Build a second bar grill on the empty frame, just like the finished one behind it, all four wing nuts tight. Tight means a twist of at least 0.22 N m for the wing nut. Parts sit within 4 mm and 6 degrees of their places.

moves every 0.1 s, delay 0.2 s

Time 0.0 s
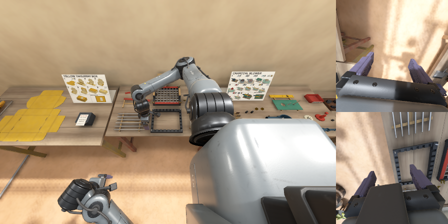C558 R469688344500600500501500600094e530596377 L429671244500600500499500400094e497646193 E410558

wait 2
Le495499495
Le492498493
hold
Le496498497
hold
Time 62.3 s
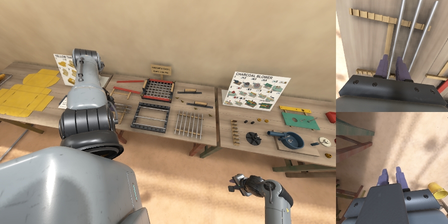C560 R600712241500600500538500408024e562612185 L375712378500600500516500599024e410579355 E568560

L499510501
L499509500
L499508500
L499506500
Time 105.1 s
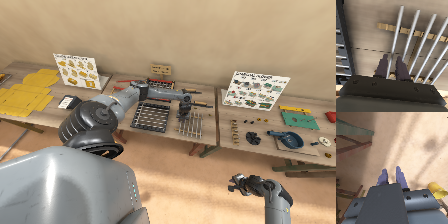C560 R600712241500600500538500408024e562612185 L524715351500600499598500479024e457617348 E568560

L500508500
hold
L500501500
hold
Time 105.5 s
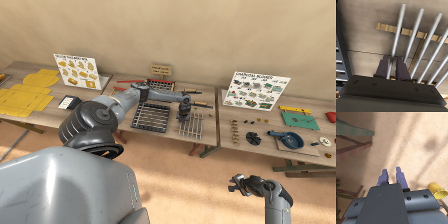C560 R600712241500600500538500408024e563612185 L525719351501600500598499479024e457618347 E568560

L500501500500500500476
hold
L500500500
hold
hold
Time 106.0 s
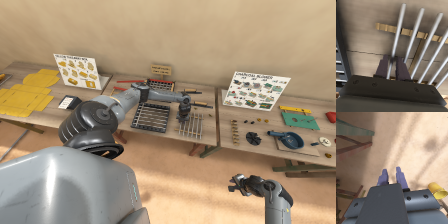C560 R600712241500600500538500408024e562612185 L525719351501600500598499479024e458618347 E568560

hold
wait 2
L500495500
L500490500
L501483501
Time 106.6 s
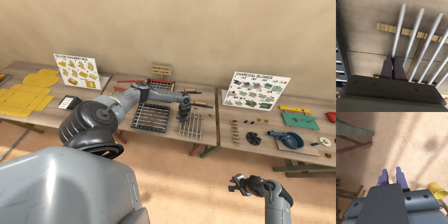C560 R600712241500600500538500408024e562612185 L525719351501600500598499479009e458618347 E568560

L501476500
L498473501
L493474502
L481482503
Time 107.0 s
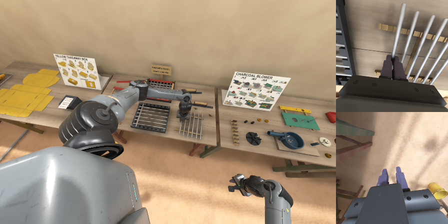C560 R600712241500600500538500408024e563612185 L525712351501600501598499479009e456616349 E568560

L470491505
L460498507
L456500509499499501500
L455500510
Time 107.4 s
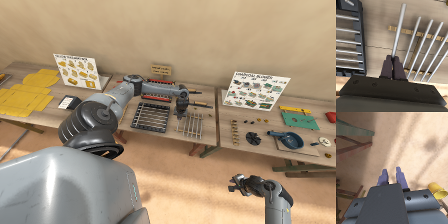C560 R600712241500600500538500408024e562612185 L517704353501600501598499479009e448610353 E568560

L455499509500499500500
L453499508
L453500508
L454500509500499500500
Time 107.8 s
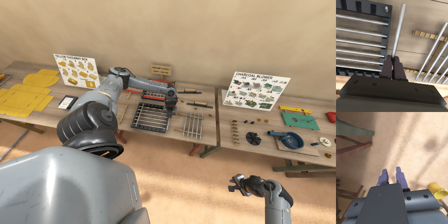C560 R600712241500600500538500408024e562612185 L497704356500600500598500480009e432601356 E568560

L455500509
L454500508
L454500507500499500500
L454500507
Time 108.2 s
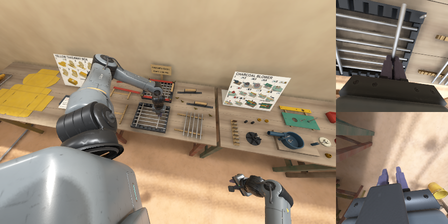C560 R600712241500600500538500408024e562612185 L477705360500600501598500481009e421586358 E568560

L454499507
L457499508500499500500
L462499508
L471504506
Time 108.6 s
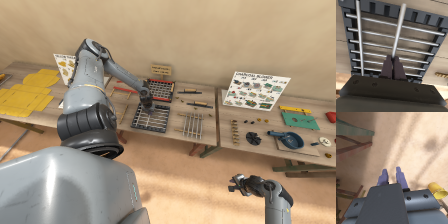C560 R600712241500600500538500408024e562612185 L459705362500600501598500482009e417571358 E568560

L482509504
L491513502
L497515502
L499514500
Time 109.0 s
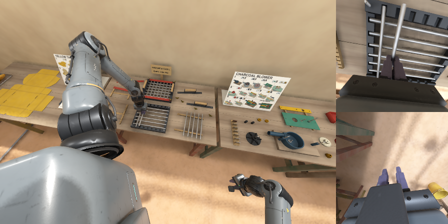C560 R600712241500600500538500408024e563612185 L443707365500600500598500483009e417567358 E568560

L500510500
L500505500
hold
hold
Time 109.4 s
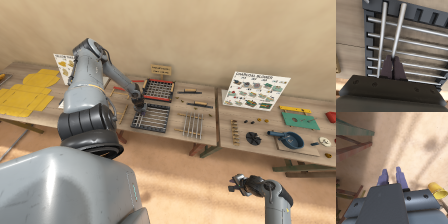C560 R600712241500600500538500408024e562612185 L443712365500600500599500483009e416572358 E568560

hold
L500501500
L501503499
L501504499500499501500
L500504500
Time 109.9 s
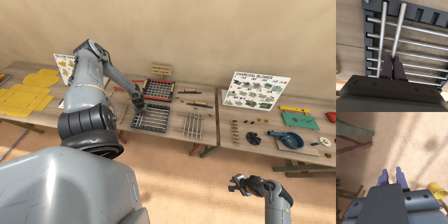C560 R600712241500600500538500408024e562612185 L443713366500600501598500483009e416573358 E568560

L501503500
L500502500
L500502500
L500502500
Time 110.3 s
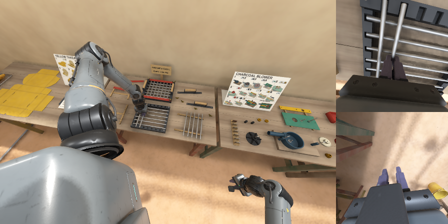C560 R600712241500600500538500408024e562612185 L443715365499600501599501484009e416575358 E568560

L500502500
L501502500
hold
L500500500
